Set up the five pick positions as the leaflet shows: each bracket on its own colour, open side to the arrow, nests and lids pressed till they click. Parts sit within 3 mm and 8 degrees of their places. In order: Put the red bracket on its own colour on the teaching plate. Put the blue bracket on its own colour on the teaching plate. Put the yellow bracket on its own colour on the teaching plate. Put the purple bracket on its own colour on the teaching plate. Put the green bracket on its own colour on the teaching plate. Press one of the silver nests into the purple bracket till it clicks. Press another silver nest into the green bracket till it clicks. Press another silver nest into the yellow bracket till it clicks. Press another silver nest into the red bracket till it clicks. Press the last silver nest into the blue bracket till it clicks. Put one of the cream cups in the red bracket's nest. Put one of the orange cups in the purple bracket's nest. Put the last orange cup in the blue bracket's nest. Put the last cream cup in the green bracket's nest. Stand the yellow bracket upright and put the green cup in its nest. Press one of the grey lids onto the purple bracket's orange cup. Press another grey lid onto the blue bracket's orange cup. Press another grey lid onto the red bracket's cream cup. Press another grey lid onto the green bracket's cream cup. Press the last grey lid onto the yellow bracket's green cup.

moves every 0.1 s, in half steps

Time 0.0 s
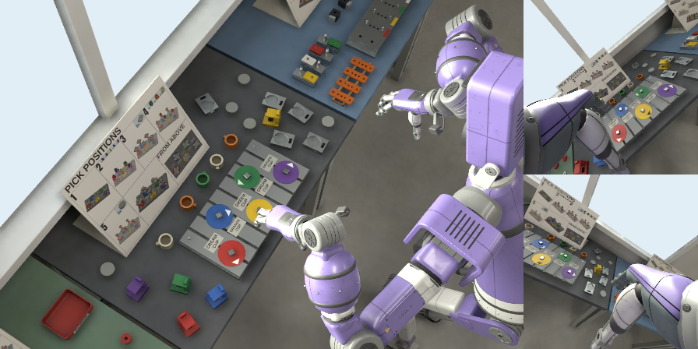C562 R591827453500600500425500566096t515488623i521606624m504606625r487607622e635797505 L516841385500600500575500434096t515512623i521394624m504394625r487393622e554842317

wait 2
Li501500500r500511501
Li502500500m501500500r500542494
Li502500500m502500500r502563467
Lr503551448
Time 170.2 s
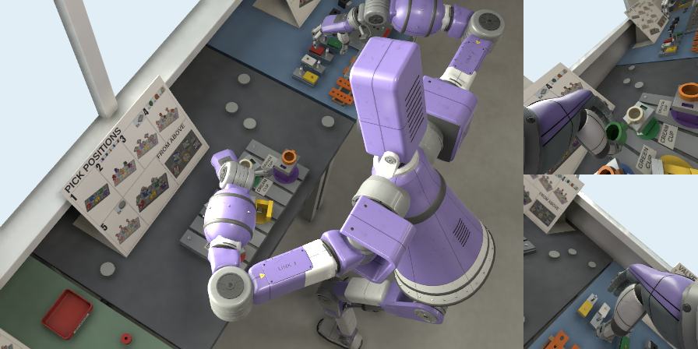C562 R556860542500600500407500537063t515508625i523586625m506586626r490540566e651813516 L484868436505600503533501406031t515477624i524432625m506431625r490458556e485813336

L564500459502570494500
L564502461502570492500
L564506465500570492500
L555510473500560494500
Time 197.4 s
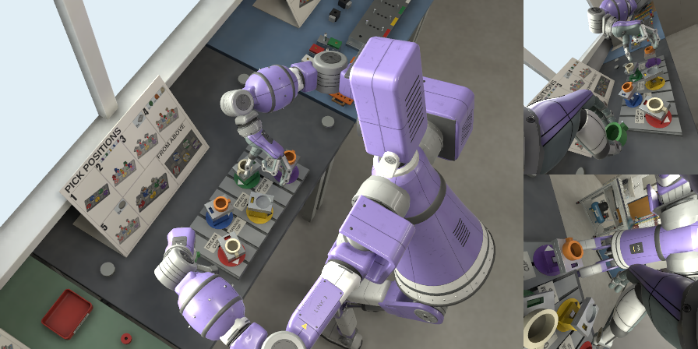C562 R506865435484580442597501475084t515497624i524596625m507596625r490540566e551835500 L458859378500600500505500400031t515478624i523432625m506432625r489457555e511814305

R522496541506536498500 L548496549502514496500
R529496554508548496500e573496568 L567506564500518494500
R535496560508556492500e584490570 L578512574500522492500
R535496562508558492500 L582516578502524492500
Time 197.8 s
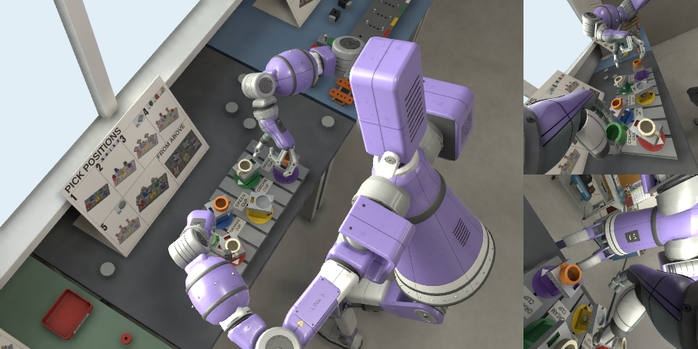C562 R511864446469584455583501444084t515497624i524596625m507596625r490540566e566835514 L471860391504600500492500400031t515478624i523432625m506432625r489457555e508814308

R533498562508558492500 L582518578502526492500
R535496564507560490500 L584520582500526492500
R535496564507558490500 L582522584500524492500e449492549
R533496564505560488500 L584522584500524492500e447492557
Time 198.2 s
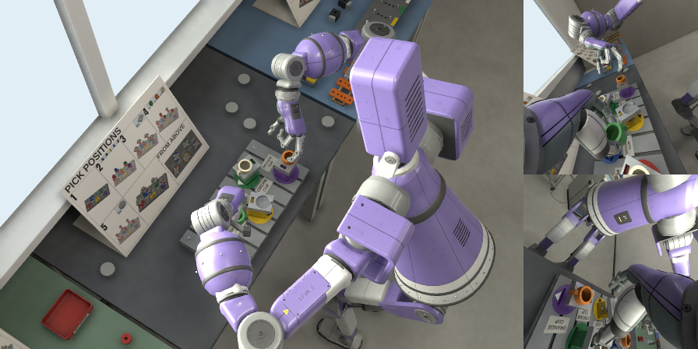C562 R518864461459588477551501414084t515497624i524596625m507596625r490540566e586832524 L489864408510600499474502404031t515478624i523432625m506432625r489457555e499814316

R529496562503558488500 L578522578500524492500e446498567
R529498564503558488500 L567526566500520492500e455506562
R529494566503560488500 L551524551500514496500e465502554
R531494564501560488500 L531524530500508498500
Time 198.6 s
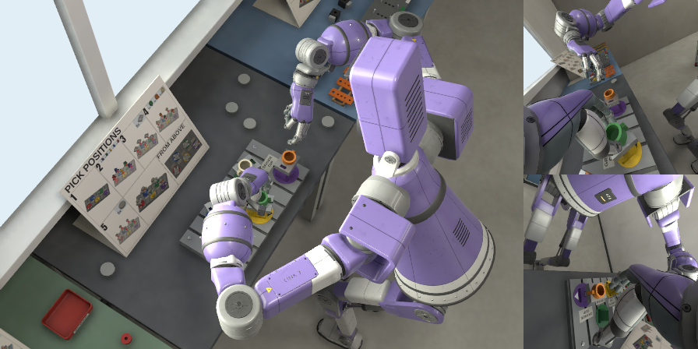C562 R525863475461592497509500400084t515497624i524596625m507596625r490540566e605827528 L504869422514599497460503408031t515478624i523432625m506432625r489457555e489814330

R531494562499560488500 L511520511
R529496562499558488500e576468498 L500514500
R529498564497558488500 L498510498
R529498568495560488500
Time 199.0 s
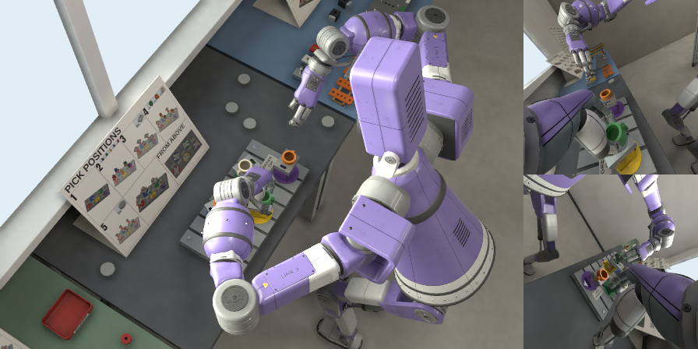C562 R531862489471595511465500406084t515497624i524596625m507596625r490540566e621821528 L505873424514599497459503409031t515478624i523432625m506432625r489457555e488815332

R529500566495560490500
R529498568495560490500
R527496567492558492500
R528496570490560491500
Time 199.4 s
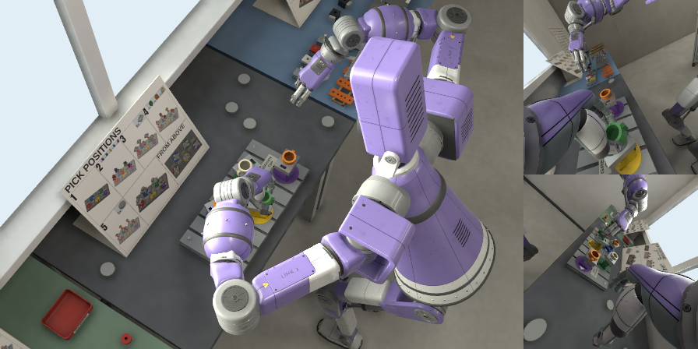C562 R538862504485598516428500431084t515497624i524596625m507596625r490540566e634817525 L505873424514599497459503409031t515478624i523432625m506432625r489457555e488815331

R529496568490560493500
R528496570490560493500
R529496568490558495500
R531496568490558497500
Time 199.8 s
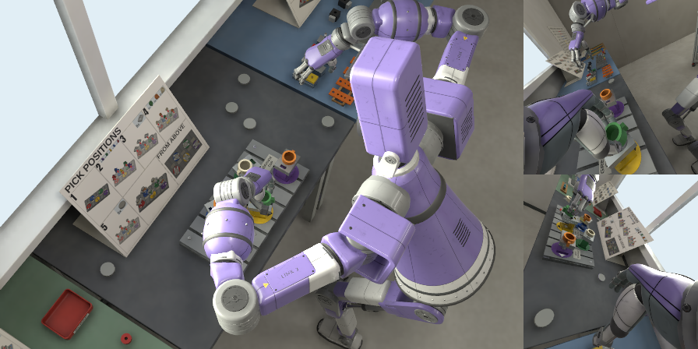C562 R545861519496599512405500469084t515497624i524596625m507596625r490540566e643814521 L505873424514599497459503409031t515478624i523432625m506432625r489457555e488815331

R532496570488560497500
R532496570488560499500
R530496572490560499500
R527496559492550502500
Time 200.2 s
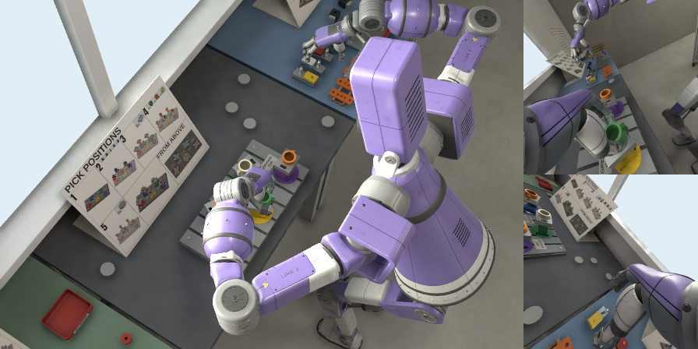C562 R552860534500600504401500514084t515497624i524596625m507596625r490540566e649811517 L505873424514599497459503409031t515478624i523432625m506432625r489457555e488815331

R520498543492538502500
R512500531496526502500
R507500518498518500500
R505500510498510500500
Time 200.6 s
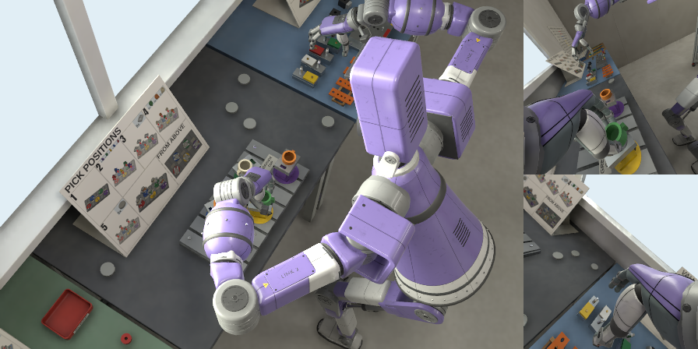C562 R555860541500600500406500535084t515497624i524596625m507596625r490540566e651810516 L505873424514599497459503409031t515478624i523432625m506432625r489457555e488815331

R504500506
R502500502500502500500
hold
hold
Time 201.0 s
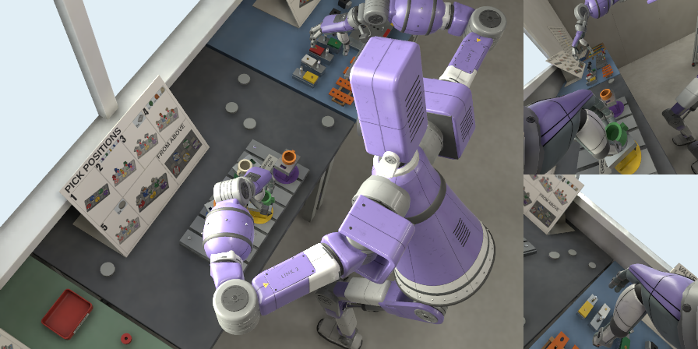C562 R556860541500600499407500537084t515497624i524596625m507596625r490540566e651810516 L505873424514599497459503409031t515478624i523432625m506432625r489457555e488815331

hold
L500502502
L498506502502502498500
L496508502
L496508500500500500500
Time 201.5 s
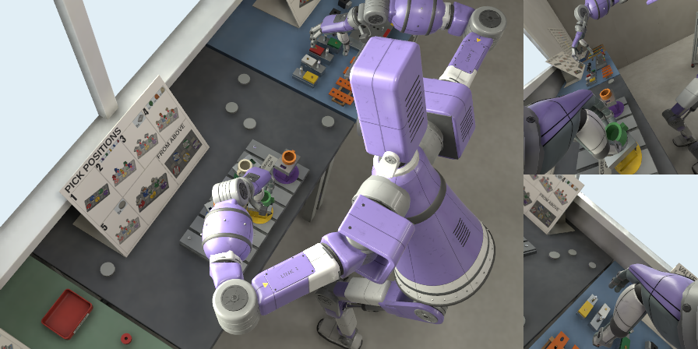C562 R556860541500600500407500537084t515497624i524596625m507596625r490540566e651810516 L505874424515599498458504409031t515478624i523432625m506432625r489457555e488816332

L496508500
L496508502
L496508502500500502500
L498506500502500506500
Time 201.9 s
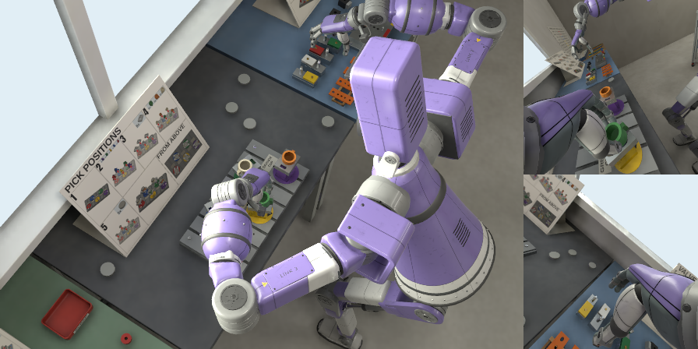C562 R556860541500600500407500537084t515497624i524596625m507596625r490540566e651810516 L504876424514599497458504409031t515478624i523432625m506432625r489457555e487816332

L502508498503500510500
L504510498503500516500
L504512498501500514500
L504508500501500510500
